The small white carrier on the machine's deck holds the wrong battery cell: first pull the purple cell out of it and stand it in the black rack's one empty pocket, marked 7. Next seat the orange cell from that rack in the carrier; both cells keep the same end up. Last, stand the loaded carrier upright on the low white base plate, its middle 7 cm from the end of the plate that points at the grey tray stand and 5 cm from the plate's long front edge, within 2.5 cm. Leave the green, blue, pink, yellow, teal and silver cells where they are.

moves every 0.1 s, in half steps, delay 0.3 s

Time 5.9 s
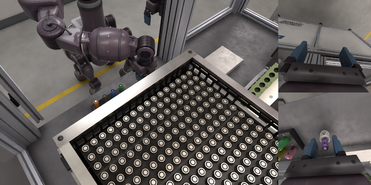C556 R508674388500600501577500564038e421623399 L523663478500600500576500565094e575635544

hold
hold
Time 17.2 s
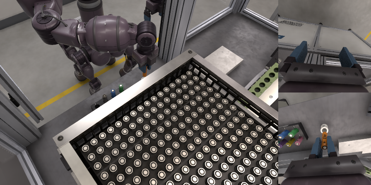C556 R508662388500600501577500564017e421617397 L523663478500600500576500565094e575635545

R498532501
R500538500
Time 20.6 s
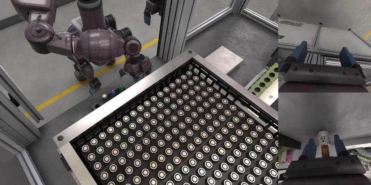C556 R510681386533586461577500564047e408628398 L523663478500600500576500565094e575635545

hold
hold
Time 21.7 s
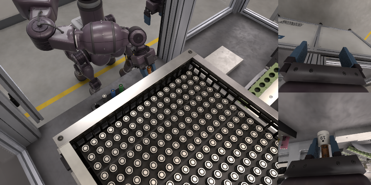C556 R516668387533586461577500564031e413623397 L523663478500600500576500565094e575635545

R597504479
R594504478
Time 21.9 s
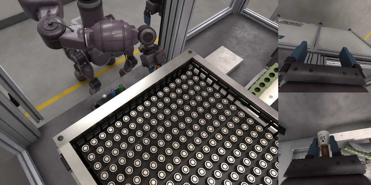C556 R526668387532586461577500564031e422623399 L523663478500600500576500564094e575635544

R585504479
R571504482
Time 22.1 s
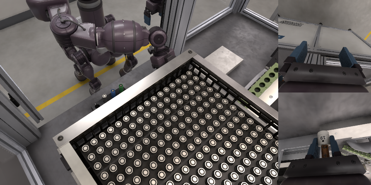C556 R539668384532586461577500564031e437623405 L523663478500600500576500565094e575635544

R550502486
R534502491
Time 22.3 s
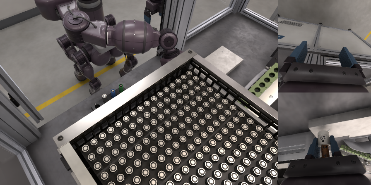C556 R547669382532586462577500564031e443622407 L523663478500600500576500565094e575635544

R517502494
hold
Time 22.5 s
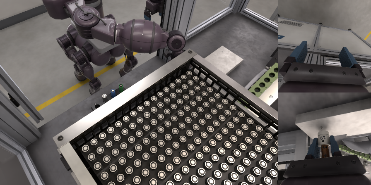C556 R554669381533586462577500564031e451622413 L523663478500600500576500565094e575635544

hold
hold
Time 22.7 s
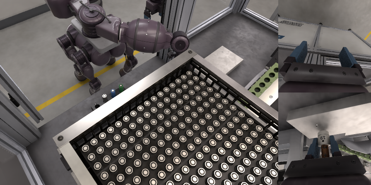C556 R557669380533586461577499564031e456621416 L523663478500600500576500565094e575635544

hold
R500512500
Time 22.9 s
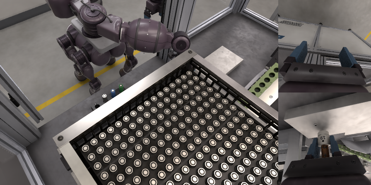C556 R557669380533586461577500564031e457621417 L523663478500600500576500565094e575635545

R498520501
R498522501
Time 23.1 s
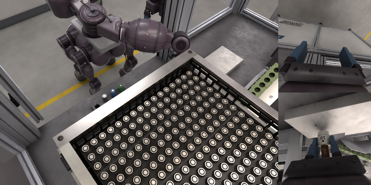C556 R557669380533586461577500564031e457621417 L523663478500600500576500565094e575635545

R500514500
hold
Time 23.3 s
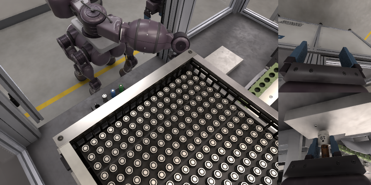C556 R557671380533586461577500564031e457622417 L523663478500600500576500565094e575635545

R500506500
hold
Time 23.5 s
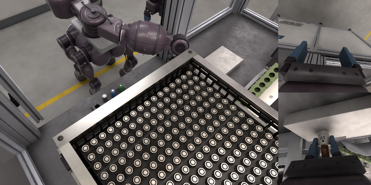C556 R557673380533586461577499564031e457623417 L523663478500600500576500565094e575635544

hold
R500506500500500500534
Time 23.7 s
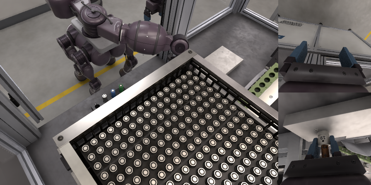C556 R557673380533586461577500564031e457623418 L523663478500600500576500565094e575635545

hold
hold
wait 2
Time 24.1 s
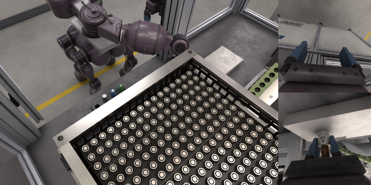C556 R557673380533586461577500564031e457623418 L523663478500600500576500565094e575635545

R500496500
R500486500
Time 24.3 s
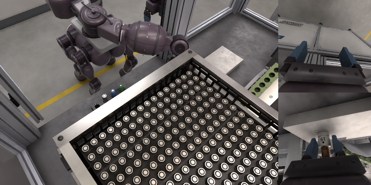C556 R557674380533586461577500564057e457623418 L523664478500600500576500565094e575635544

R502460499e496488493
R497428499
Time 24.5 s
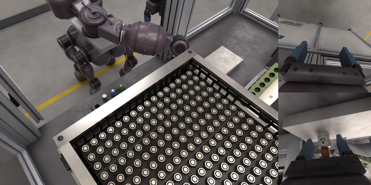C556 R557673380533586461577500564065e457623418 L523663478500600500576500565094e575635544

R492410502
R469418507
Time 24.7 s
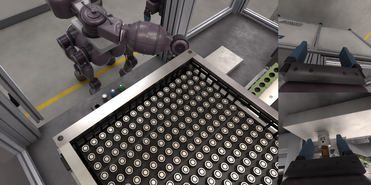C556 R557673380533586461577500564065e457623417 L523663478500600500576500565094e575635544

R437446515
R409470520
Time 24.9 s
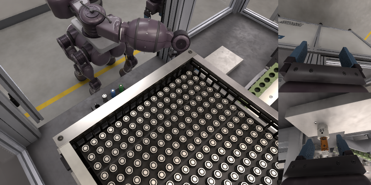C556 R557665380533586461577500564065e456620416 L523663478500600500576500565094e575635544

R400478523
R399482526
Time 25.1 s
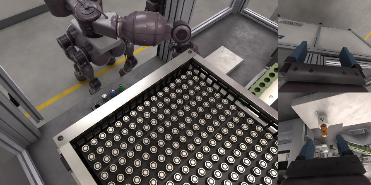C556 R554655381533586461577500564065e452616412 L523663478500600500576500564094e575635545

R402482524e407500465
R416486520
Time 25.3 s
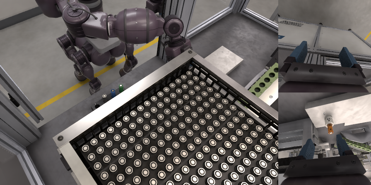C556 R545652383533586460577500564065e442615405 L523663478500600500576500565094e575635545

R439492516
R464496510
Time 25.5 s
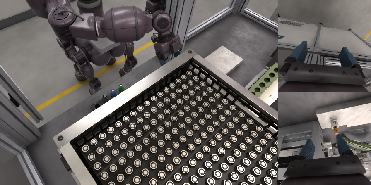C556 R534649386533585460577500564065e431614400 L523663478500600500576500565094e575635545

R483500503
hold
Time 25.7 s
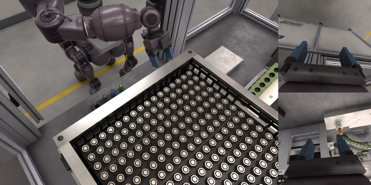C556 R525648388533585460577500564065e423614397 L523663478500600500576500565094e575635545

hold
hold
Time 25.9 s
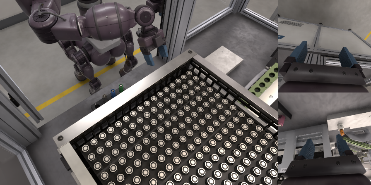C556 R520647389533586460577500564065e418614396 L523663478500600500576500565094e575635545

hold
hold
